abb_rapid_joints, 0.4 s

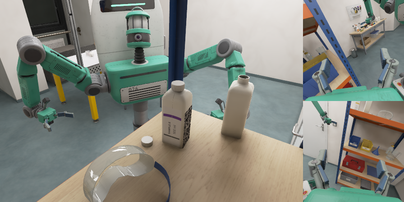R joints 159 35 -78 134 61 -102 -3, 229 -474 1193, 77 64 -7, 64 -77 4, 116. L joints 128 20 12 97 62 -78 30, 495 122 1193, -15 -99 -7, -98 16 -12, 116. Torso joints 420. Base. Camera 1156 -370 1765, -81 32 -49, 38 93 -2
T_ROB_R: MoveAbsJ [158.9,35.3,-78.3,134.3,60.8,-101.9,-3.1], vmax, fine, tool0;
T_ROB_R: g_MoveTo 116.0;
T_ROB_L: MoveAbsJ [128.4,19.7,11.7,97.2,61.7,-78.5,30.2], vmax, fine, tool0;
T_ROB_L: g_MoveTo 116.0;
Set_torso [419.9];
Set_base [0.0,0.0,0.0];

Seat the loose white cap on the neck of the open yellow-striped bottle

T_ROB_R: MoveAbsJ [158.7,36.0,-78.1,134.1,60.9,-101.6,-3.5], vmax, fine, tool0;
T_ROB_L: MoveAbsJ [128.1,19.8,11.7,97.2,61.6,-78.5,29.9], vmax, fine, tool0;
Set_torso [460.9];
